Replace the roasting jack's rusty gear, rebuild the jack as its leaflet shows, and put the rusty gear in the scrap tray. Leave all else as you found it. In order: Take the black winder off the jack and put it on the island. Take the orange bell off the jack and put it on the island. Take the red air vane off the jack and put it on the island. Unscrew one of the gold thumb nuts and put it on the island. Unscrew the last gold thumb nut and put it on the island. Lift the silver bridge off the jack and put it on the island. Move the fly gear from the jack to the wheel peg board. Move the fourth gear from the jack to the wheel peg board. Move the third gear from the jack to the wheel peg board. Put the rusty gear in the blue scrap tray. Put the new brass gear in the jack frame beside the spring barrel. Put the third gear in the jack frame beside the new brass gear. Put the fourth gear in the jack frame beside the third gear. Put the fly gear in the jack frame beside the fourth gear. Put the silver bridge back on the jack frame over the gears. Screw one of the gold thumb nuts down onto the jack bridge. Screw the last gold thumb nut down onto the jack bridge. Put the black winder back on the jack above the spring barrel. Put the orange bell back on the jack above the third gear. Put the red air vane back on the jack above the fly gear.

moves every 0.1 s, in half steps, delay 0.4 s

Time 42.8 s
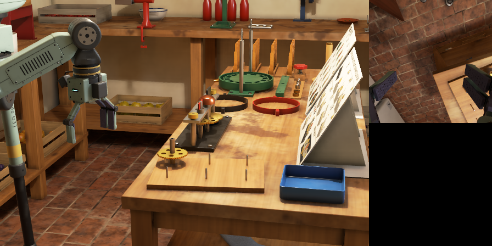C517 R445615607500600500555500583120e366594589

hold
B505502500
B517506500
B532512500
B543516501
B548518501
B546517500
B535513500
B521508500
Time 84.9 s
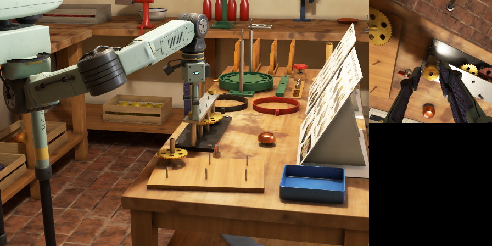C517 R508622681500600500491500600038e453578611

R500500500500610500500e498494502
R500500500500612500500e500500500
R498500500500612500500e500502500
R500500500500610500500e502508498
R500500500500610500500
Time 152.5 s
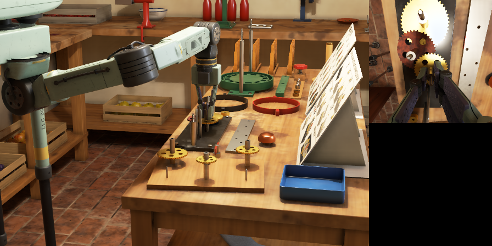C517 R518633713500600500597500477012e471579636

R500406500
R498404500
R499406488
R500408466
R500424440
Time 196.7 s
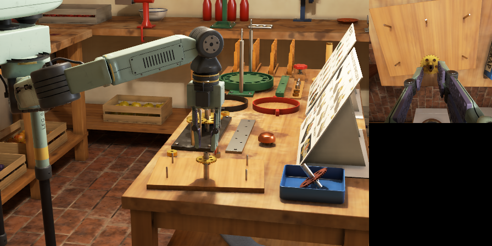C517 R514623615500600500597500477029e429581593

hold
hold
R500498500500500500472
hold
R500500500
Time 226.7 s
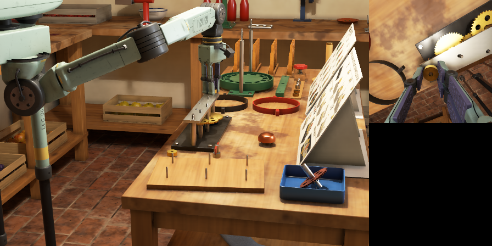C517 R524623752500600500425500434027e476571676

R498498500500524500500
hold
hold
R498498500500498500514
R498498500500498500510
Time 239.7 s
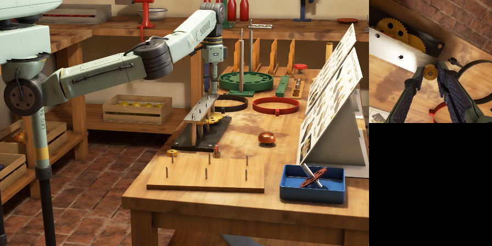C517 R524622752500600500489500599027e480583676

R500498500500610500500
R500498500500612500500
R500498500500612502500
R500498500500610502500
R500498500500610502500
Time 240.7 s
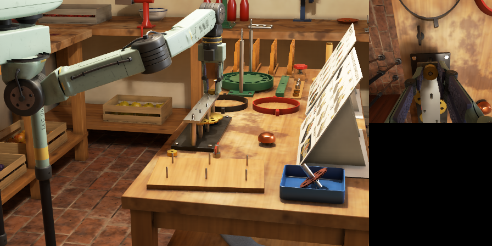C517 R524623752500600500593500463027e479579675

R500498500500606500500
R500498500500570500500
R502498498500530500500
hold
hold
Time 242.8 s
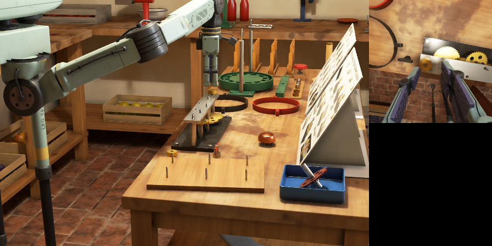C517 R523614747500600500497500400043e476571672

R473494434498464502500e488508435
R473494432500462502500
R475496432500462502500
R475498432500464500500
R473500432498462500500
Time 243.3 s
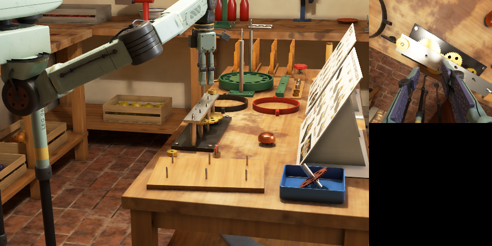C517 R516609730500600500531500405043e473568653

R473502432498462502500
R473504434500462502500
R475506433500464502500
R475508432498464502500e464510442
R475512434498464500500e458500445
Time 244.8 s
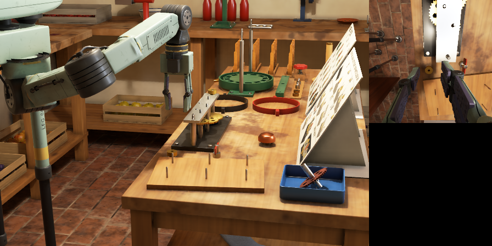C517 R496617676500600500598500479043e445577604

R495540492500478500500e489504493
R500522496500488500500e498504498
R502510498e500502500
R500500500
hold
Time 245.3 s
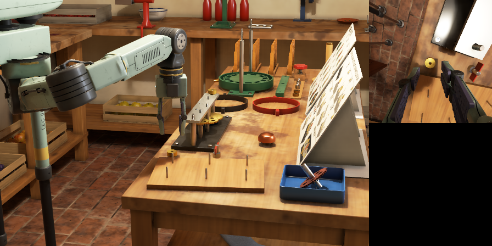C517 R492631666500600501599500512043e436583596

R500504500
R498530500
R496556500
R498558500
R500546500
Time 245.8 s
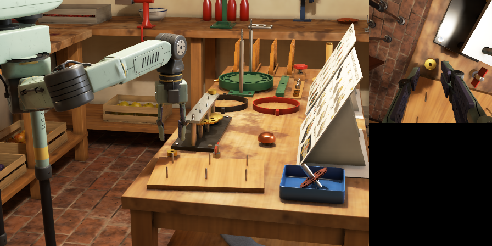C517 R492634666500600500599500517043e436583596

R500524502
hold
hold
R500500500500500500460
R500500500500500500460
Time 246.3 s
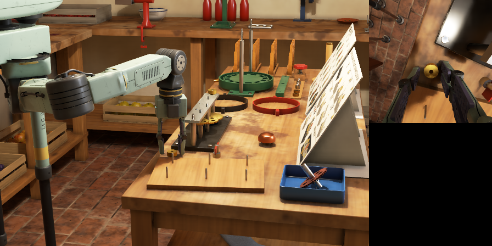C517 R492645666500600501599500517043e436588595

R500500500500500500460
R500500500500500500462
hold
hold
hold
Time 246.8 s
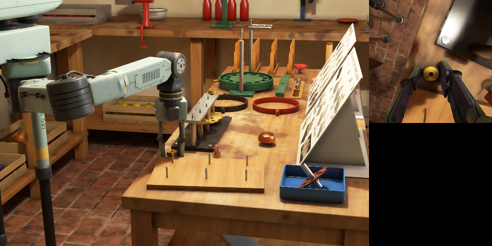C517 R492646666500600500599500517035e436589595

hold
hold
hold
R500476500500490500500
R502450500500478500500
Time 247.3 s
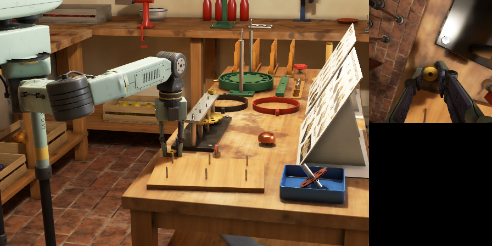C517 R492646666500600500599500517027e436589595

R504430504498470500500
R507424508500466500500
R513418513500464500500
R519422517500466500500
R526428526500464500500
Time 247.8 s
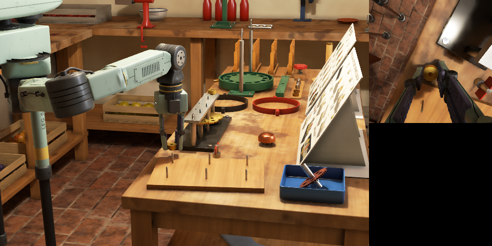C517 R492639666500600500596500527027e436587595

R534436534500464500500
R545454543500464500500
R549476547498466500500
R543500541500472498500
R528518528500480498500e524500522
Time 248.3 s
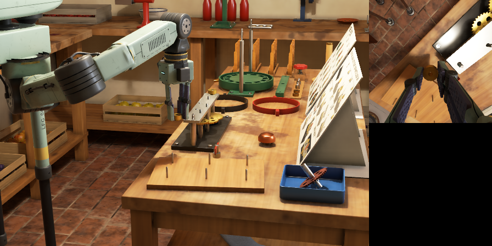C517 R497619671500600501582500557027e442579601

R513516511500488498500e507498508
R504506504e500498502
R500500500e498500498
hold
R500502500
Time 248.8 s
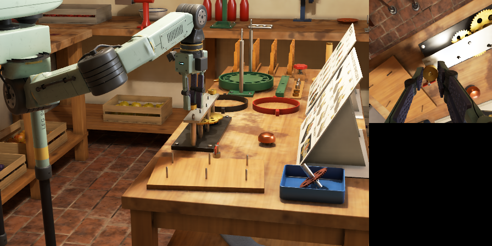C517 R507616681500600500565501576027e453577611

R502512500
R504522500
R504526500
R502524500
R500514498
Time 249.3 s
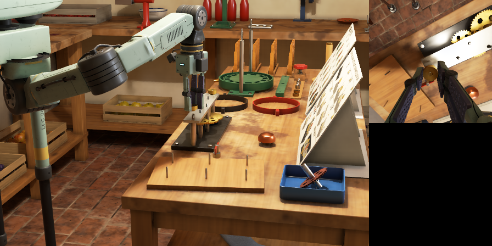C517 R507617681500600500564500577027e453577611

hold
hold
R500502498500516500500
R500502498500538500500
R500502498500570500500
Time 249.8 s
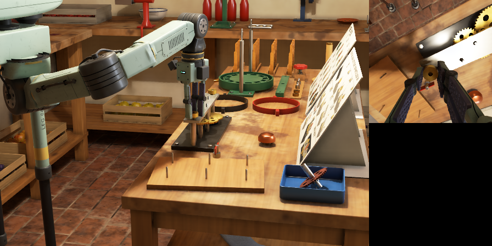C517 R507622681500600500564500577027e454580611

R500502498500596500500
R500502498500610500500
R500500498500614500500
R500500498500614500500e490478503
R500500498500614500500e496492500
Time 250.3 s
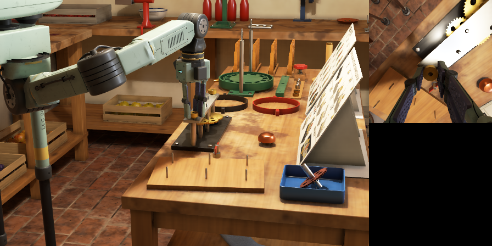C517 R507622681500600500588500548027e453577611

R500500498500614500500e500502498
R500500498500616500500e500500500
R500500498500612500500e498496500
R498500498500614500500e500500500
R498500498500614500500e500500500
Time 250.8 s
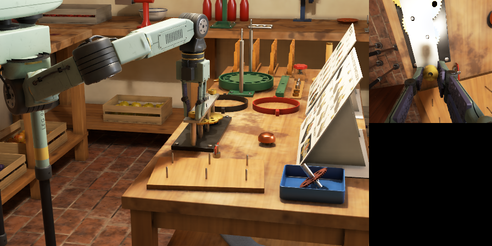C517 R508622681500600500586500449027e450571611

R498500498500614502500e502504500
R498500498500614502500
R498500498500614500500e500500500
R498500498500612502500e502504500
R500500498500610502500e504508500
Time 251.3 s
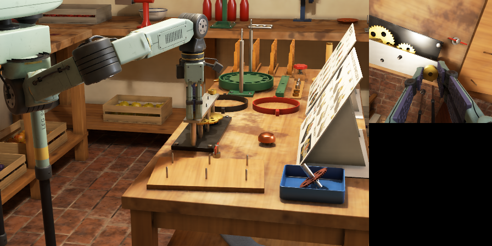C517 R508622681500600500500500400027e450571611

R498500498500612500500e500498502
R500500498500612500500e500500500
R500500498500614502500e500496502
R500500498500604502500
R500500498500566500500
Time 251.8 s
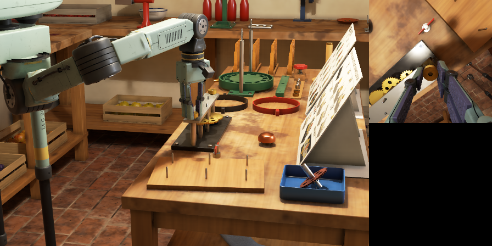C517 R508622681500600500414500449027e450571611

hold
R500500498500504502500
hold
R500500500500500502514
R500500498500500502510
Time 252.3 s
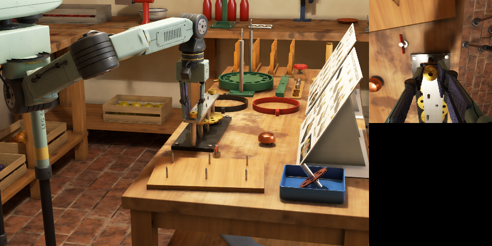C517 R507622681501600500404500529027e449568612

hold
hold
R500500502500492500500
R500500502500454500500e510522495
R500500500500412500500
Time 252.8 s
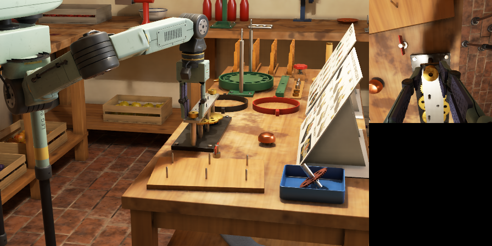C517 R507622681500600500405500530037e449568612

R500500500500394500500
R500500500500388500500
R500500502500390500500e514538497
R500502500500390500500
R500500500500388500500e504514498
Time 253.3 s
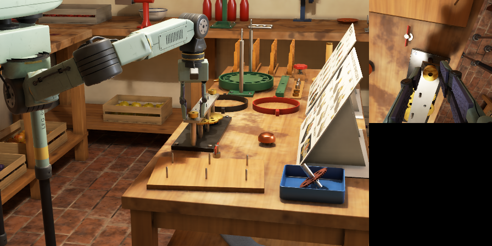C517 R507622681500600500401500487037e451572611

R500500500500390500500e500498500
R498500500500390500500e500502498
R500500500500388500500e496494498
R500500500500390500500
R500500500500390500500e500502500
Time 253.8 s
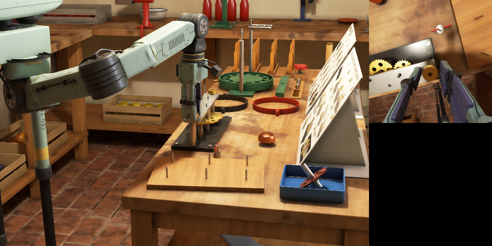C517 R507622681500600500460500408037e454580611

R500500500502390500500e498498498
R500500500500392500500
R500500500500390500500e500498500
R500500500500390500500
R500498498500390500500e500506498
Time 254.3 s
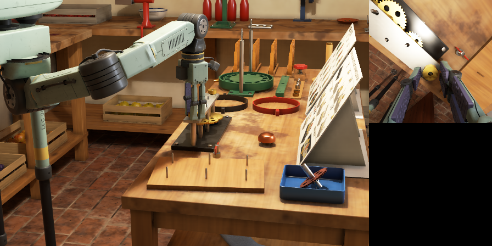C517 R507622681500600500559500419037e454580611

R500500500500390500500e496492500
R500502500500388500500
R500500500500390500500e498494500
R500500500500388500500e500496502
R500500500500388500500e502504500
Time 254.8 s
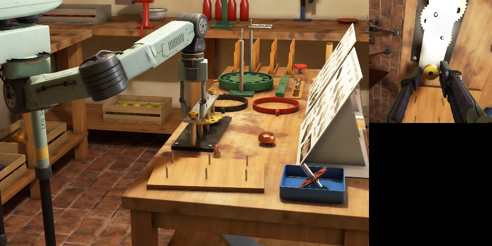C517 R507622681500600500600500508037e454581610

R500500500500390500500e500500500
R500500500500390500500
R500500500500390500500e498496500
R500500500500390500500e498492502
R500500500500392500500
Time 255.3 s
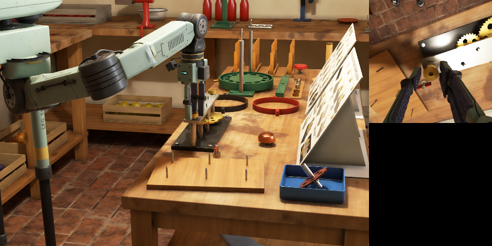C517 R507622681500600500545500589037e454580610

R500500500500398500500
R500500500500436500500
R500500500500476500500
hold
R500500500500500500463
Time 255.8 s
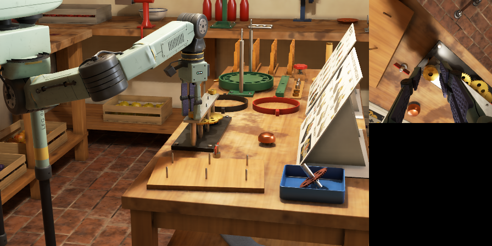C517 R507622681500600500447500585037e454581610

hold
R500500500
hold
hold
hold
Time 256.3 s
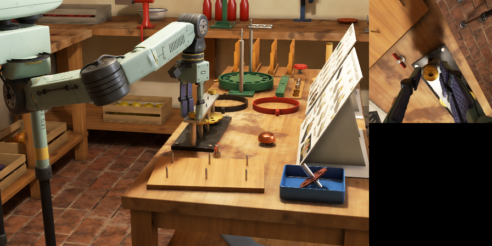C517 R507622681500600500432500573036e455583610

hold
hold
R500500500500508500500
R500500500500546500500
R500500500500586500500
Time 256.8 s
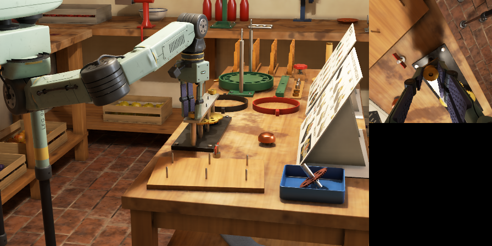C517 R507622681500600500432500573028e455583610

R500500500500606500500
R500500500500612500500
R502500500500612500500e486458505
R502500500500610502500
R502500500500612500500
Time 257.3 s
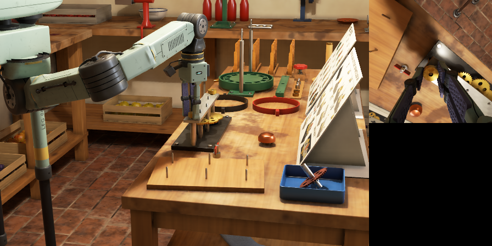C517 R507622681500600500468500595028e454581610

R502500498498610500500e496490502
R502500498498610500500
R502500498498612500500e502506500
R502500498498612500500
R502500498500612500500e500500500
